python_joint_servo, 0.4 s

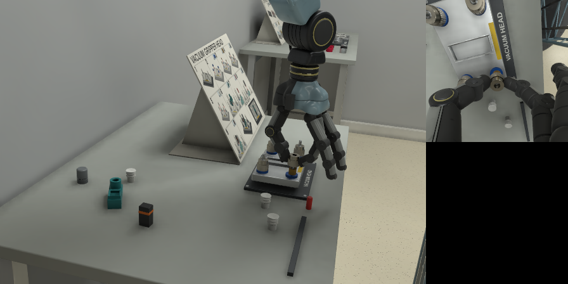R joints -46 83 -9 134 -14 -38 -114, 279 146 85, 0 0 -100, -99 16 0, 19, tips 0 -22 175, 30 98 175, 0 20 177, -30 98 175. Torso joints 911. Base. Camera 49 1141 488, 37 -86 -35, -91 -41 5
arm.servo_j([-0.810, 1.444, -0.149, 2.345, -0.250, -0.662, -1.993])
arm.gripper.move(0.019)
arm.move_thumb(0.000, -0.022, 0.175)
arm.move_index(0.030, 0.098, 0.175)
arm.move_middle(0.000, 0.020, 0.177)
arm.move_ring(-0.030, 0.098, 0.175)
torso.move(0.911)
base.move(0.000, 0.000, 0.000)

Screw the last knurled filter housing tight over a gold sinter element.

arm.servo_j([-0.811, 1.463, -0.147, 2.326, -0.247, -0.663, -1.991])
arm.gripper.move(0.004)
arm.move_thumb(0.000, 0.002, 0.164)
arm.move_middle(0.000, -0.016, 0.159)
